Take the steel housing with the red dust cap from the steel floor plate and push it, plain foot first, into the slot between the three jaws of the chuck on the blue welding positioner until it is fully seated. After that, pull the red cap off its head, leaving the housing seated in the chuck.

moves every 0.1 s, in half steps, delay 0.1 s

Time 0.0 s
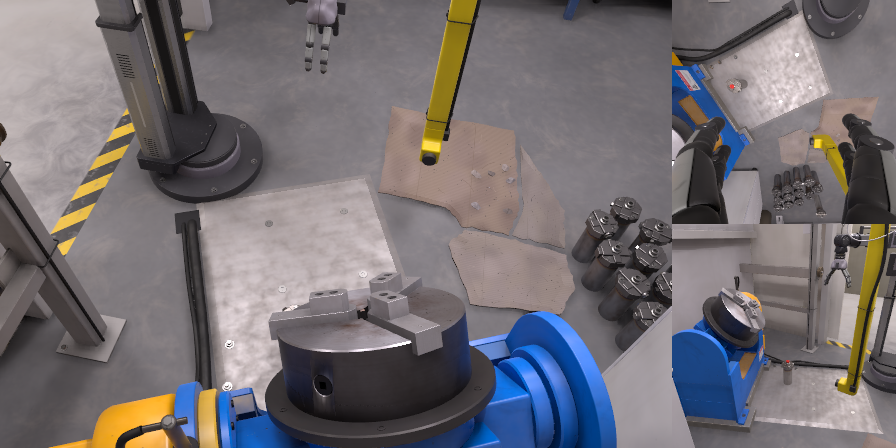C554 R496721549500600500520500598126t518426647i518574647m482574647r482426647e479659568

hold
R497500489498508499500
R493500470497522498500
R488500446496538495500
R485500428495552492500
R484500418496558491500
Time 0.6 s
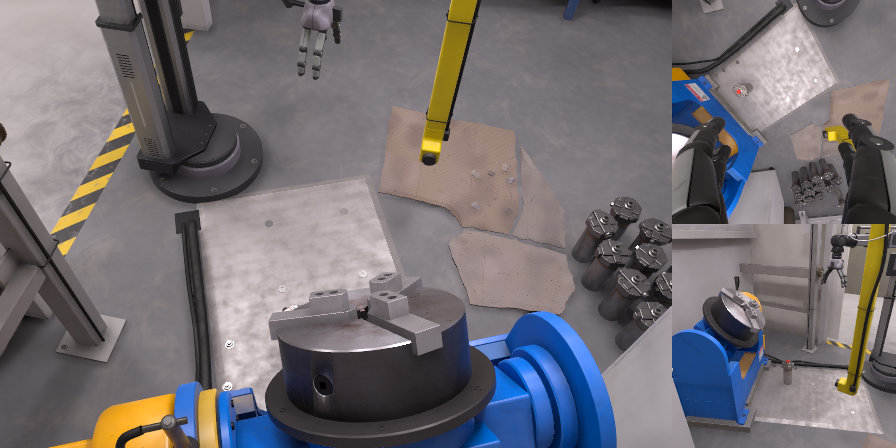C554 R494721539503600497544502590126t518426647i518574647m482574647r482426647e476659560

R482498414495560490500
R482498414495560490500
R481498416496560491500
R482498414497562489500
R482498414497562486500
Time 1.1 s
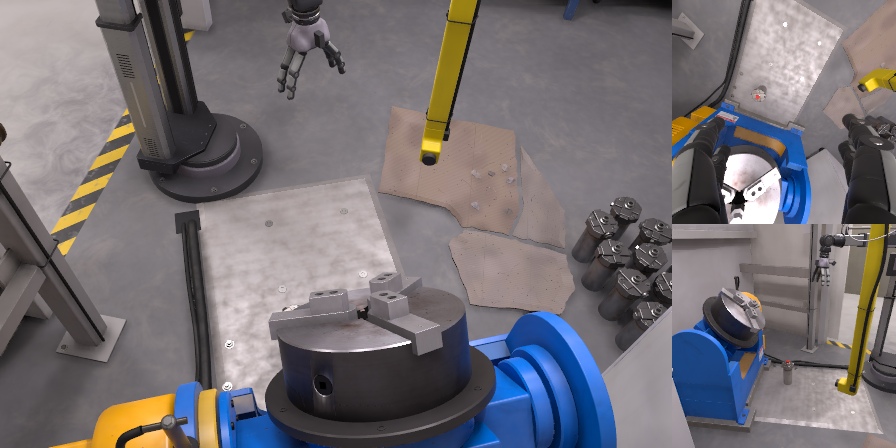C554 R489720516509599490586497552126t518426647i518574647m482574647r482426647e470659542

R484496415497560486500
R483496417499558486500
R483496417499560486500
R483496417500560484500
R483494417500558484500
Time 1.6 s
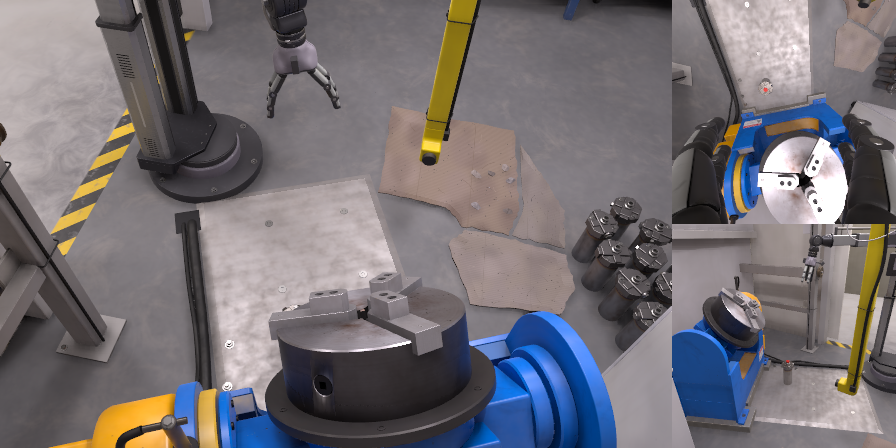C554 R484719493515597483599485499126t518426647i518574647m482574647r482426647e464659525

R482494414501558482500
R483494417501558482500
R482494414502560480500
R483494417502556480500
R483494420504554479500
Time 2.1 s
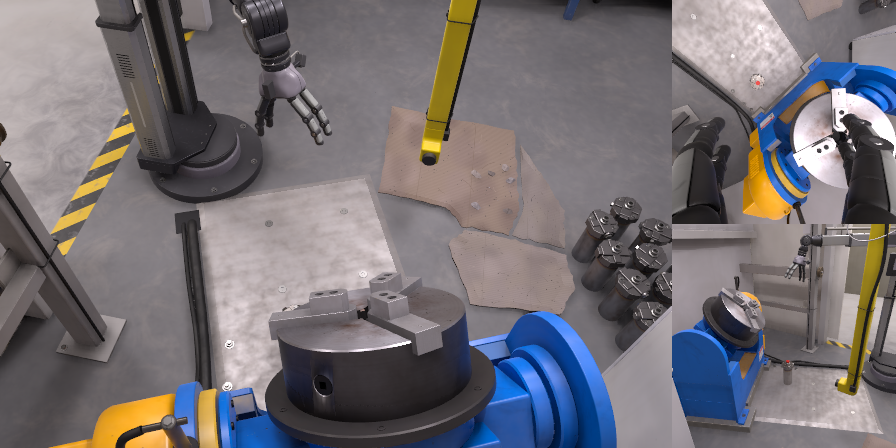C554 R480718470520595476580470448126t518426647i518574647m482574647r482426647e457659508

R487494433503546483500
R489496449503534488500
R493496470501520491500
R496498488500508496500
hold
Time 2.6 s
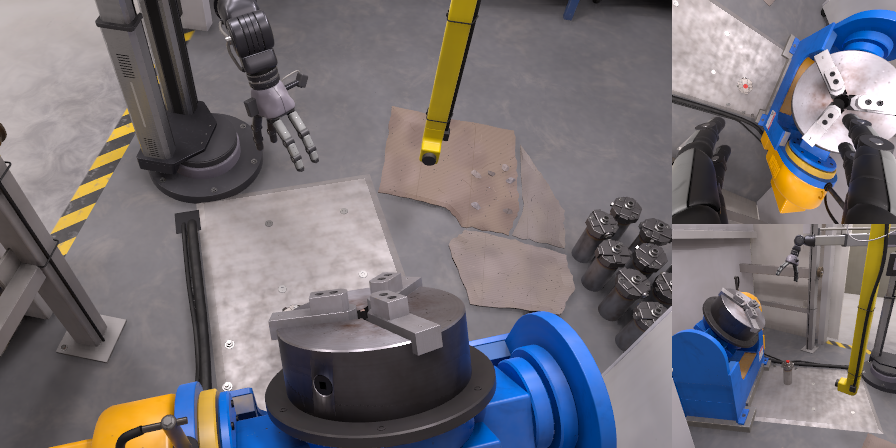C554 R477717458524593472559464428126t518426647i518574647m482574647r482426647e454659498

R502500501
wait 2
R500500500
R500504500
R500510500e500510500
R500518500e500518500
R500524500e500524500
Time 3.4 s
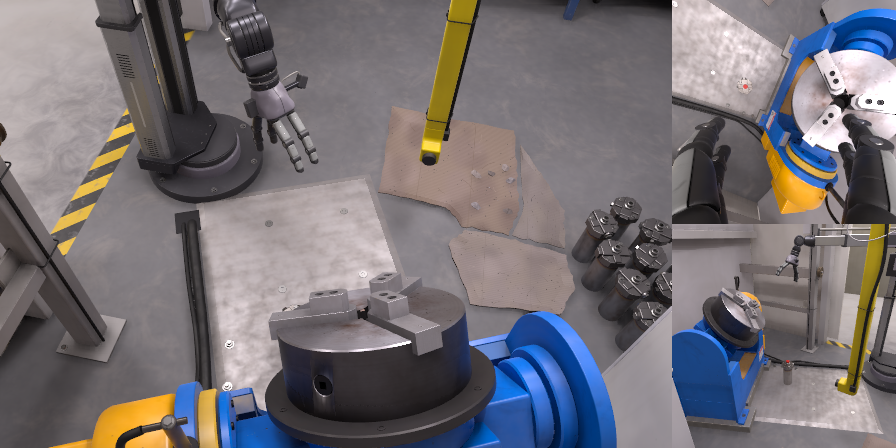C554 R477718458523593472560464428126t518426647i518574647m482574647r482426647e454661498

R500530500e500530500
R500536500e500536500
R500544500e501540498
R500548500e501544498
R500556500e504546498
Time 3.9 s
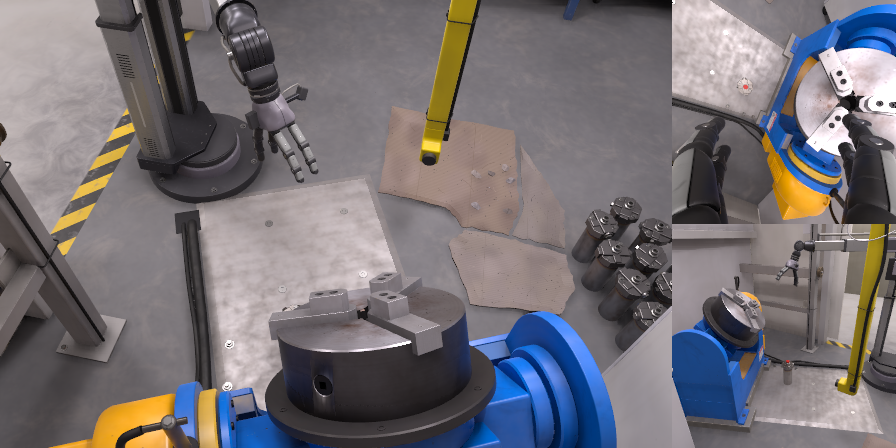C554 R477727458523593472560464428126t518426647i518574647m482574647r482426647e454671498

R500558500e505546496
R500556500e502546497
R500556500e501544498
R500556500e501544498
R500556500e501544498
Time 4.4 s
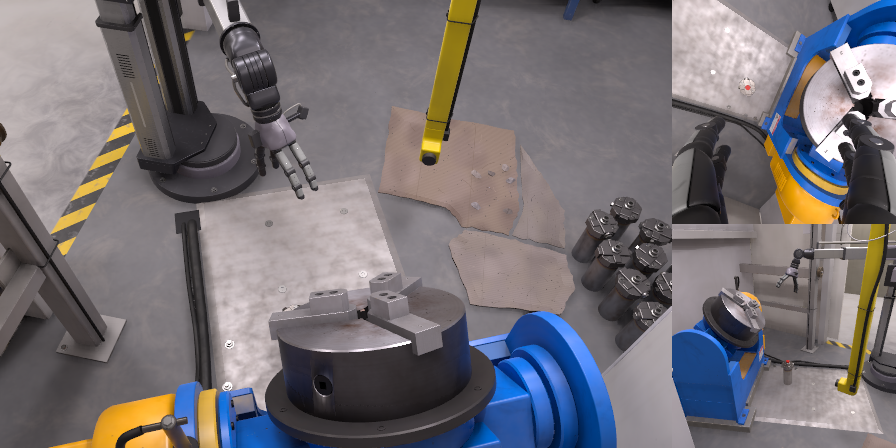C554 R477740458522594473560465428126t518426647i518574647m482574647r482426647e455684498

R500554500e500546500
R500556500e501544498
R498556499e501544498
R500558500e501544498
R500554500e500544500
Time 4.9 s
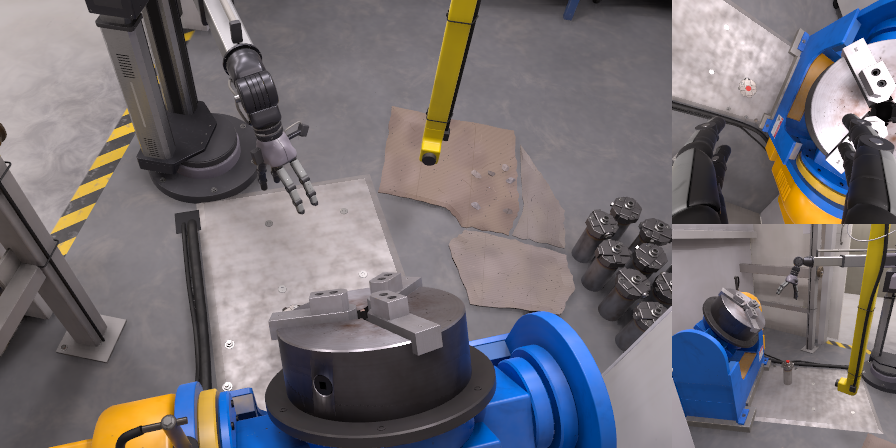C554 R477754458522594473560465428126t518426647i518574647m482574647r482426647e455696498

R500554500e500546500
R500556500e500544500
R500556500e501544498
R500558500e503546499
R500554500e500544500
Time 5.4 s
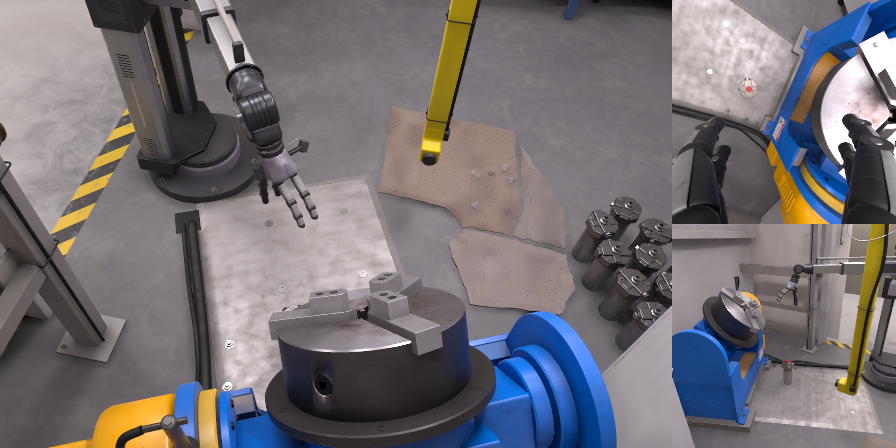C554 R477766458522594473560465428126t518426647i518574647m482574647r482426647e455709498

R500554500e500544500
R500556500e500544500
R500556500e501544498
R500556500e501546498
R500556500e500544500
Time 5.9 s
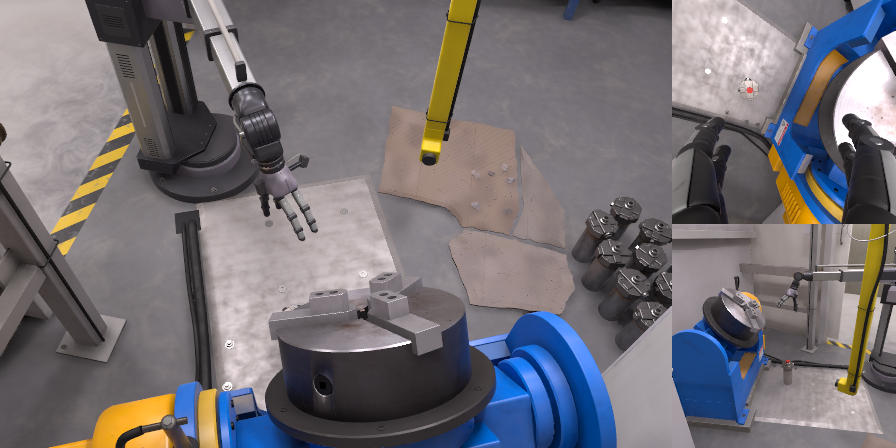C554 R477778458522594473560465428126t518426647i518574647m482574647r482426647e455721498

R500556500e500546500
R500558500e501546498
R500556500e500546500
R500556500e500544500
R500556500e500544500
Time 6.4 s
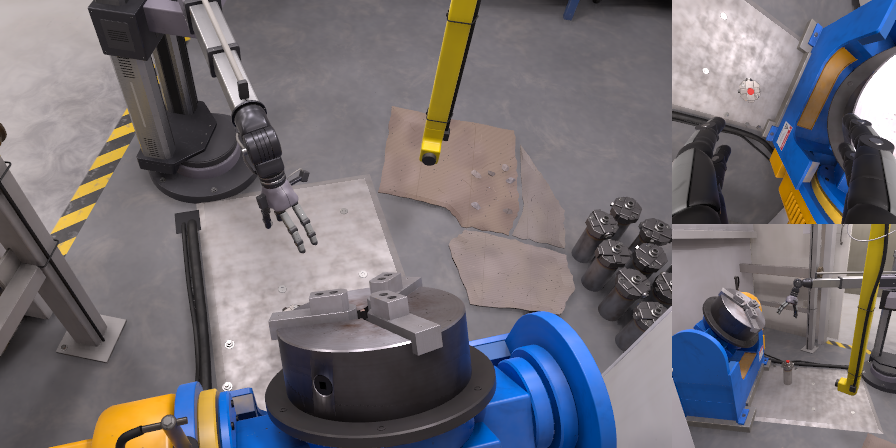C554 R477790458522594473560465428126t518426647i518574647m482574647r482426647e455734498

R500556500e500546500
R500556500e500544500
R500556500e500544500
R500554500e501544498
R500554500e500544500
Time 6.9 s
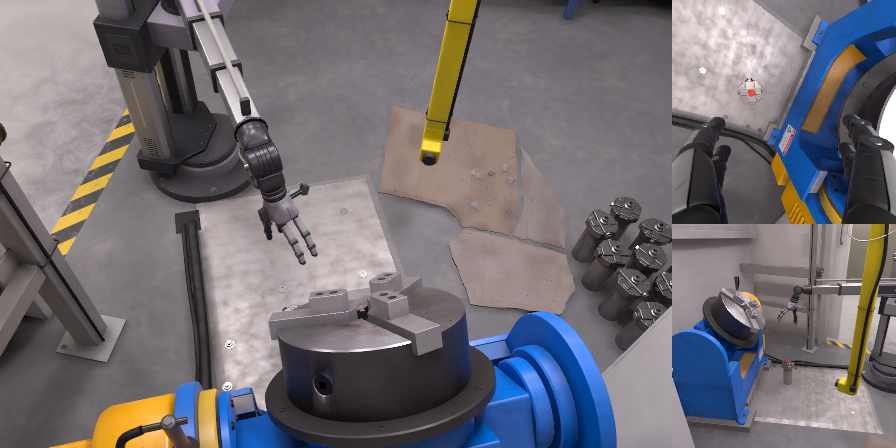C554 R477804458522594473560465428126t518426647i518574647m482574647r482426647e455746498

R500552500e500544500
R500548500e498544503
R500540500e497544505
R500530500e498532503
R500520500e500522500
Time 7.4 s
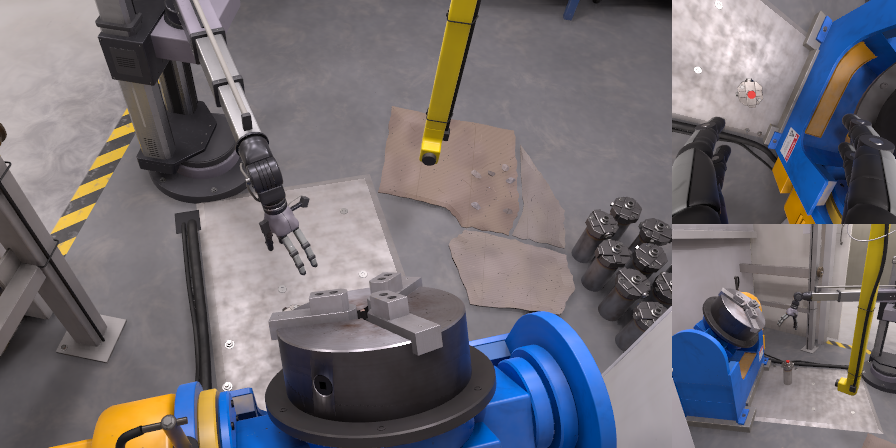C554 R477814458523593472560464429126t518426647i518574647m482574647r482426647e454758499

R500514500e500514500
hold
hold
hold
hold
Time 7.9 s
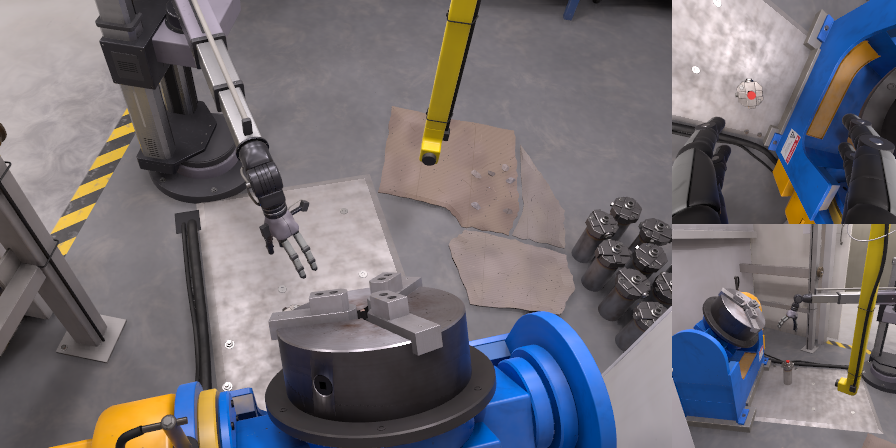C554 R477817458523593472560464429126t518426647i518574647m482574647r482426647e454759499

R500502500
R500506500
R500514500e500514500
R500524500e500524500
R500534500e500534500
R500540500e500540500
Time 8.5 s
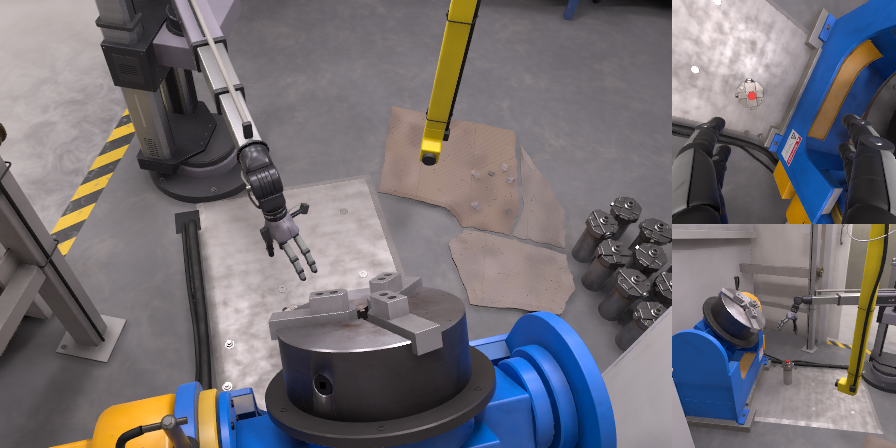C554 R477822458523593472560464429126t518426647i518574647m482574647r482426647e454764499

R500548500e501544498
R500556500e505544496
R500558500e505544496
R500558500e502546497
R500554500e500544500
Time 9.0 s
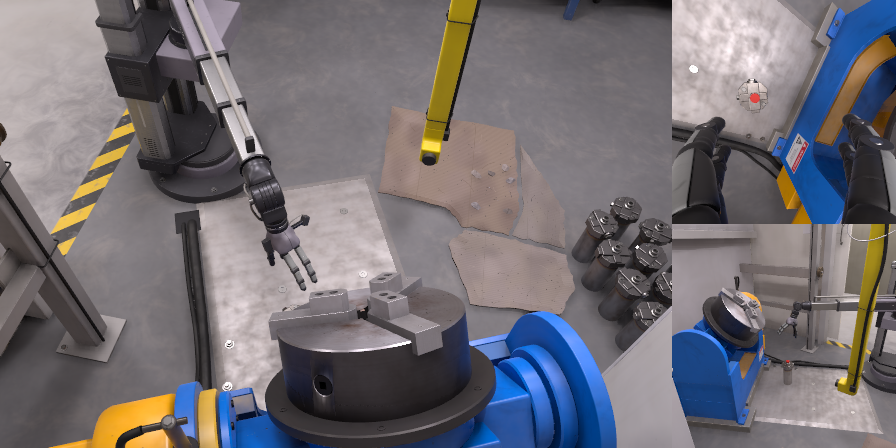C554 R477834458522594473560465428126t518426647i518574647m482574647r482426647e455776498

R500556500e501544498
R500556500e501544498
R500556500e501544498
R500554500e500544500
R500554500e500544500
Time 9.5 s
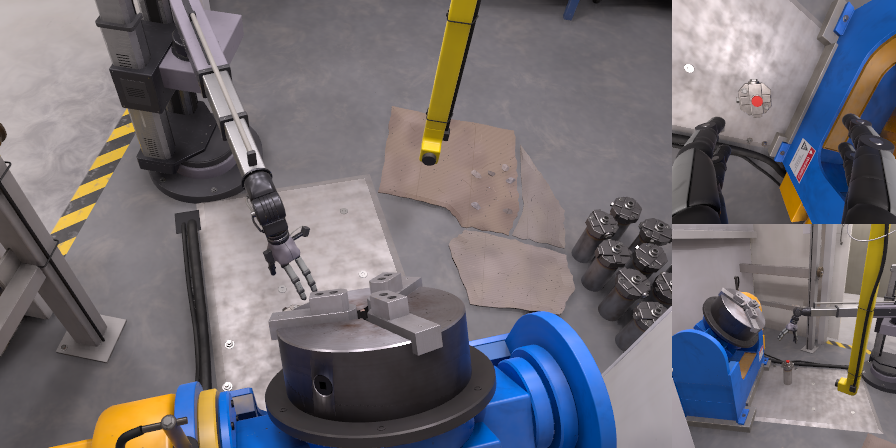C554 R477848458523594473560465428126t518426647i518574647m482574647r482426647e455789498

R498554499e501544498
R498556499e501546498
R500554500e501546498
R500556500e503544499
R500556500e503546499
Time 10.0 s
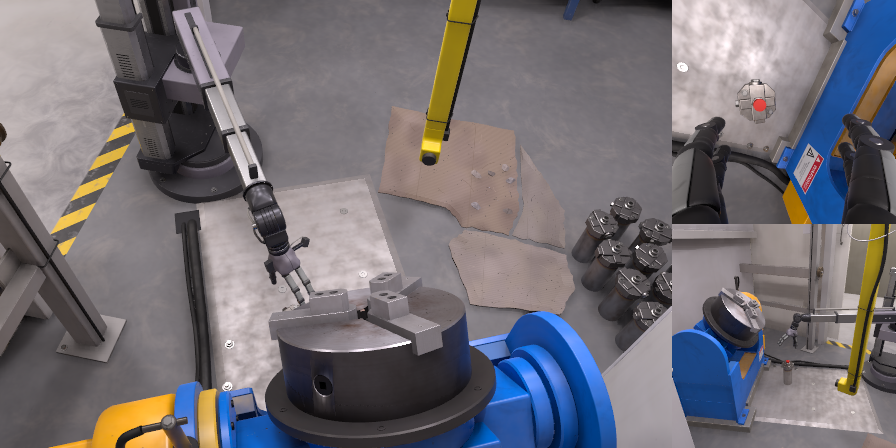C554 R477859458523594473560465428126t518426647i518574647m482574647r482426647e454801498

R500556500e503544499
R500554500e502544501
R500556500e503544499
R500554500e500544500
R500554500e501544498
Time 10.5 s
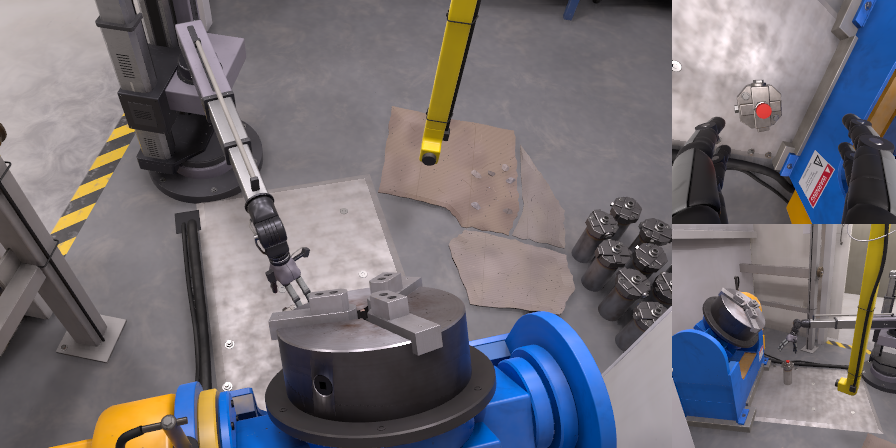C554 R477871458523594473560465428126t518426647i518574647m482574647r482426647e454814498

R500554500e500544500
R500552500e500544500
R500546500e498544503
R500536500e497538505
R500524500e498526503
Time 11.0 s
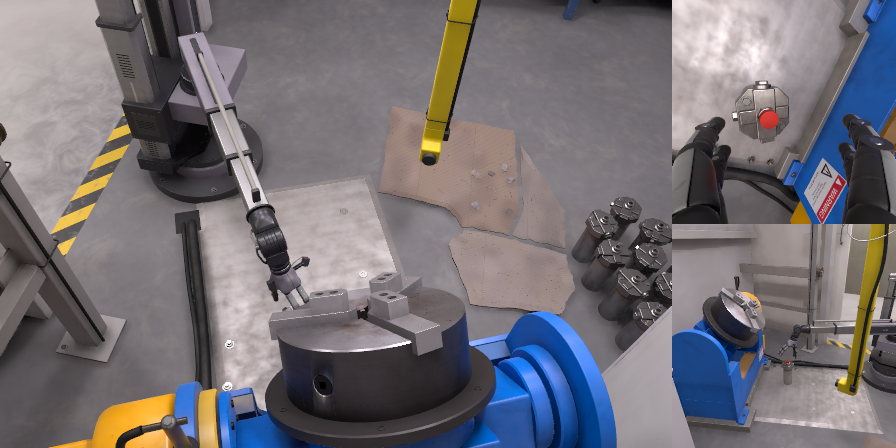C554 R477883458523593472560464428126t518426647i518574647m482574647r482426647e454826499

R500510500e500512500
hold
R500500500
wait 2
R500504500
R500514500e500514500
R500528500e500528500
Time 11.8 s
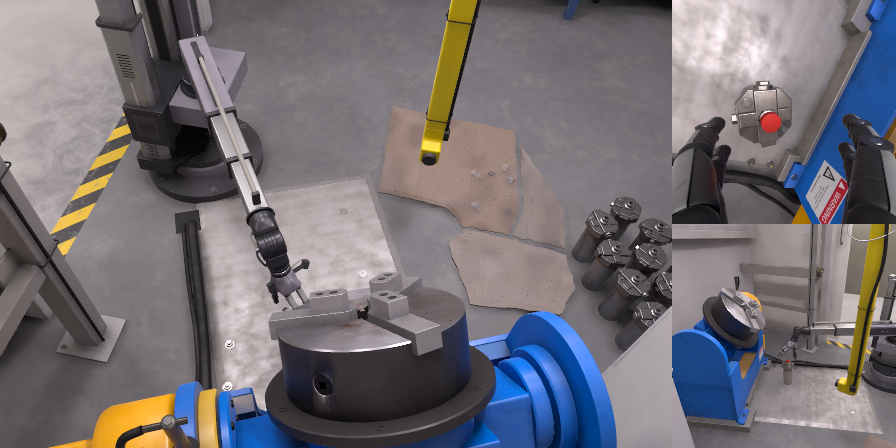C554 R477885458523593472560464428126t518426647i518574647m482574647r482426647e454828498

R500544500e503538499
R500556500e505546496
R500558500e505546496
R500558500e504544498
R500556500e501544498
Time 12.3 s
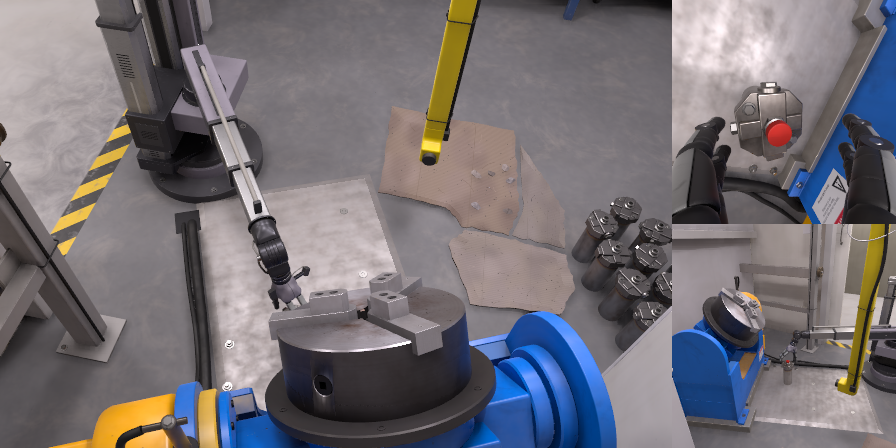C554 R477896458523594473560465428126t518426647i518574647m482574647r482426647e455840498

R500556500e501546498
R500554500e500544500
R500552500e500544500
R500544500e497544505
R500530500e497532505
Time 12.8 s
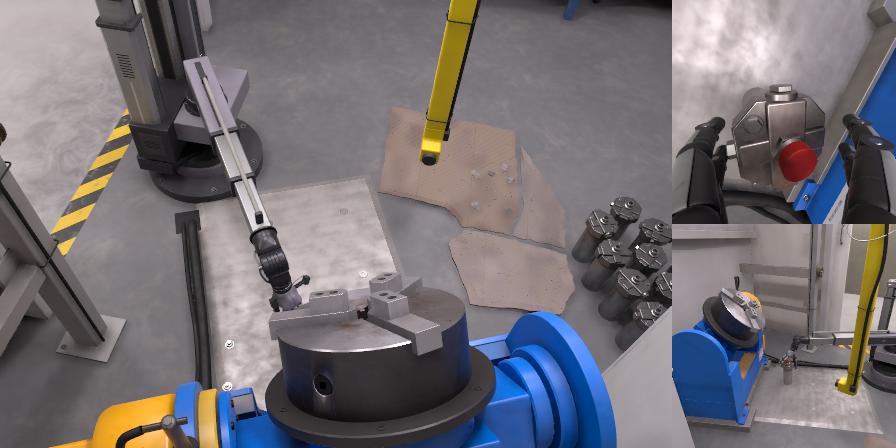C554 R477909458523594473560465428126t518426647i518574647m482574647r482426647e454853498

hold
hold
hold
hold
Rt500502500i500499500m500499500r500501500
Rt500505500i500495500m500495500r500505500
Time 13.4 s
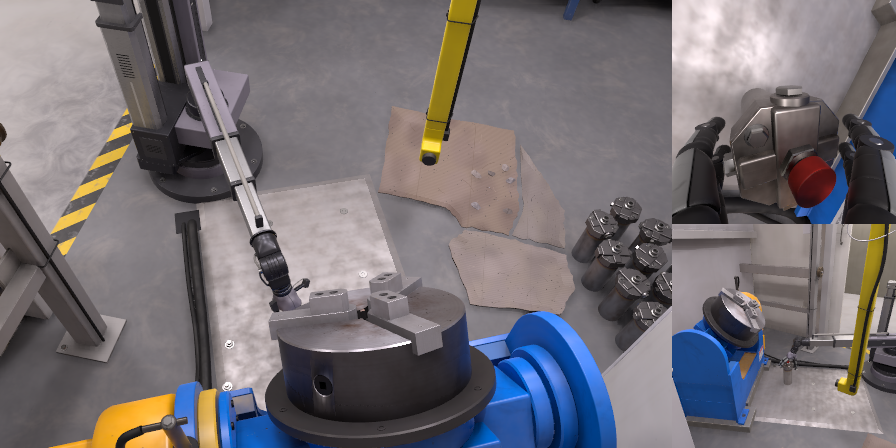C554 R477911458523593472560464428123t518431647i518569647m482569647r482431647e454854499

hold
Rt500504500i500496500m500496500r500504500
Rt500503500i500496500m500496500r500504500
Rt500503500i500496500m500496500r500504500
Rt500503500i500496500m500496500r500504500
Rt500503500i500496500m500496500r500504500
Rt500503500i500496500m500496500r500504500
Rt500503500i500496500m500496500r500504500
Rt500503500i500496500m500496500r500504500
Rt500503500i500496500m500496500r500504500
Rt500503500i500496500m500496500r500504500
Rt500503500i500496500m500496500r500504500
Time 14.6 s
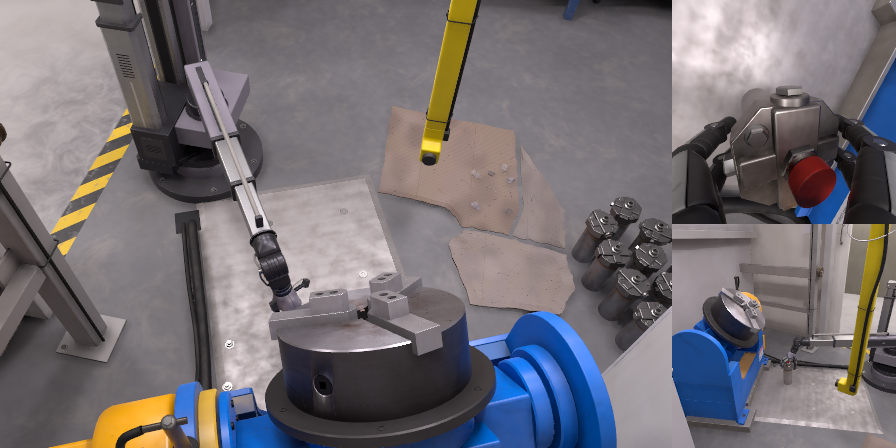C554 R477911458523593472560464429099t518441647i518557647m482557647r482444647e454854499

Rt500503500i500496500m500496500r500504500
Rt500503500i500501500m500501500r500504500
Rt500504500r500504500
Rt500504500r500504500
Rt500503500r500504500
Rt500503500i500501500m500501500r500504500
Rr500504500
Rt500502500r500499500
Rt500502500
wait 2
Rt500508500i500484501m500484501r500516499
Rt500524498i500461497m500461497r500538494
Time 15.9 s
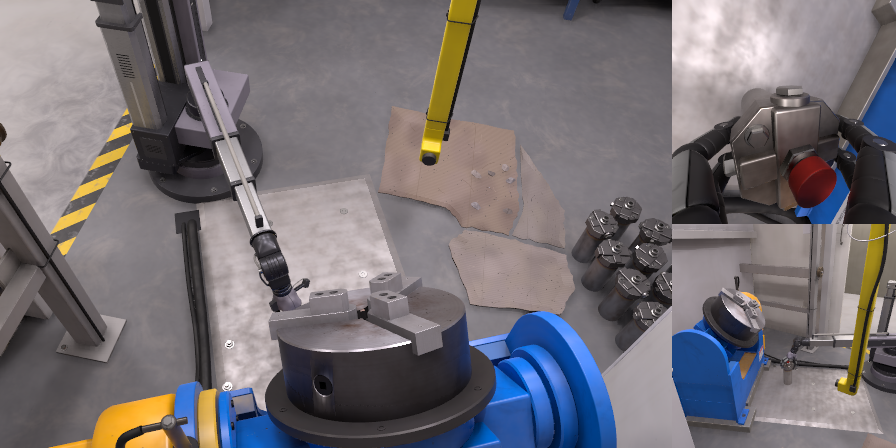C554 R477911458523593472560464428087t518451647i518554647m482554647r482452647e454854499

Rt500538492i500443488m500444488r500554483
Rt500538492m500446488r500555483
hold
R500496500
R500490500
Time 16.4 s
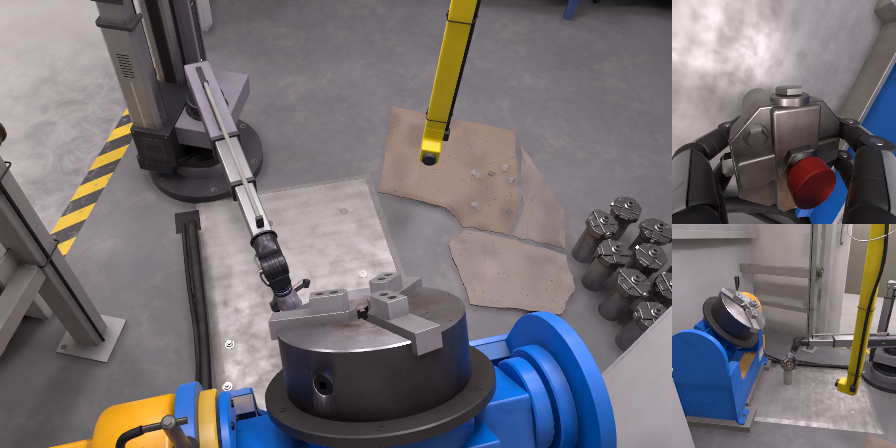C554 R477912458523594473560465428083t519453647i518552647m482552647r482453646e455854498

R500482500e497486505
R500472500e497478505
R497466501i500446487m500446487e495470504
R496450502e492464509
R498446503e495458509
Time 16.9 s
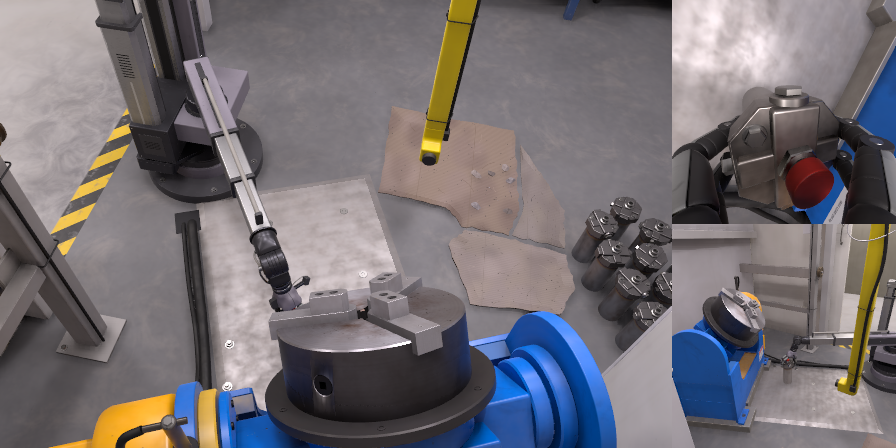C554 R477905458524593472560463429083t520452647i518551647m482551647r482453646e454848499

R499442502e497454505
R499440502e497456505
R499434502e495454509
R499430502e494454510
R500432500e496456507
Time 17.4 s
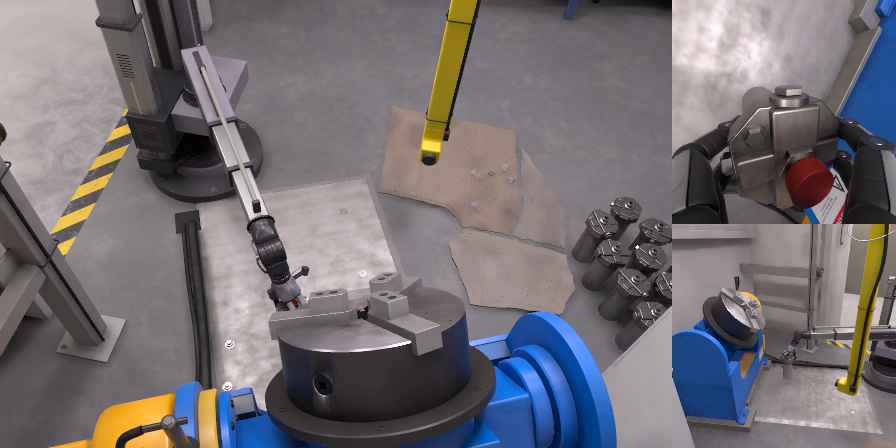C554 R478892458525592470559461429083t520452647i518551647m482551647r482453646e453835500

R499434502e498456503
R499434502e498456503
R497434501e498456503
R497434501e498456503
R498434503e498454503
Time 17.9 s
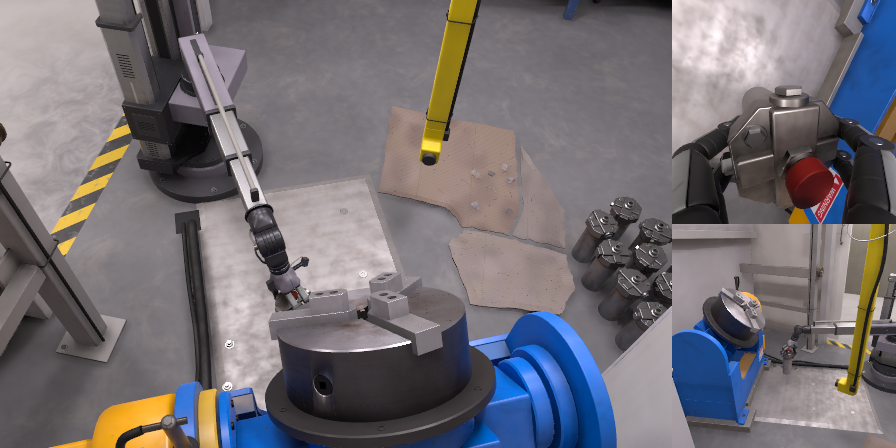C554 R477879458525592470559461429083t520452647i518551647m482551647r482453646e453822500

R498436503e498456503
R499434502e498454503
R499434502e498456503
R499432502e498456503
R499432502e497454505
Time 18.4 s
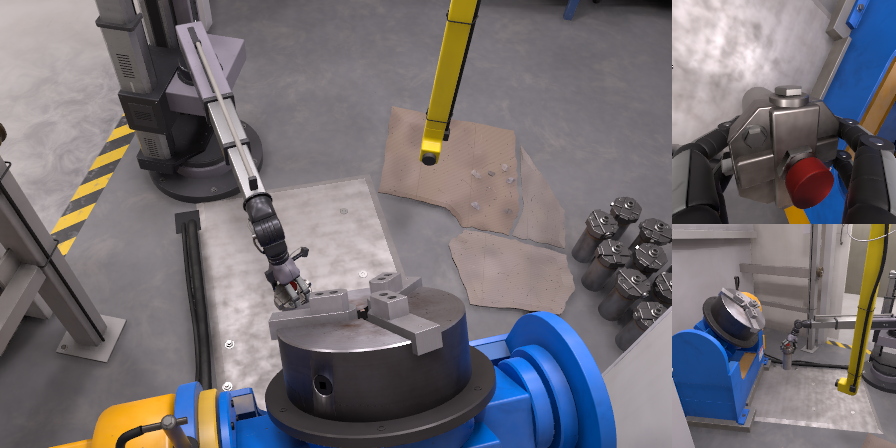C554 R477867458525592470559461429083t520452647i518551647m482551647r482453646e453810500

R499434502e499454502
R499434502e498456503
R498434503e498456503
R499434502e498456503
R499432502e498454503
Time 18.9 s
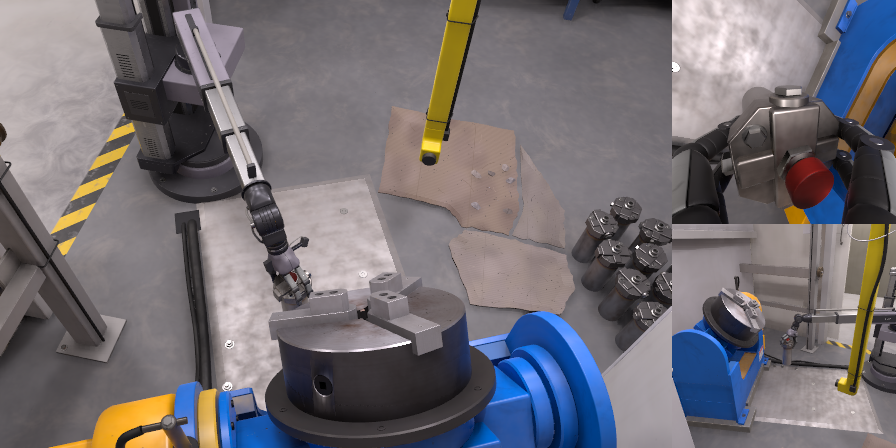C554 R478854458525592470559461429083t520452647i518551647m482551647r482453646e453797500

R499432502e498454503
R498432503e497454505
R498434503e498454503
R498436503e499456502
R499432502e498454503
